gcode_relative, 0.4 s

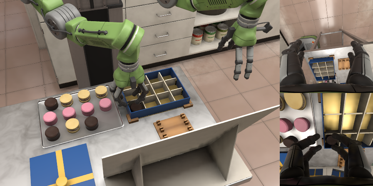R 447 36 950, 0 0 -100, -4 100 0, 30, tips 18 -24 145, 18 22 145, -18 22 145, -18 -22 145. L 448 401 1034, 0 0 -100, 99 -13 0, 126, tips 19 73 147, 18 -74 146, -18 -74 146, -18 74 146. Base. Camera 1014 -100 1630, -64 19 -75, 28 96 1

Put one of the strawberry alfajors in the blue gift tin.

T1 G91 G1 X-26.5 Y-55.8 Z2.1 A-0.2 B-0.2 C0.0 S35.4
T1 M100 (thumb) 0.0 -2.1 1.7
T1 M100 (index) 0.0 4.8 2.1
T1 M100 (middle) 0.0 5.2 2.1
T1 M100 (ring) 0.0 -5.4 2.1
T2 G91 G1 X-0.2 Y-0.3 Z0.2
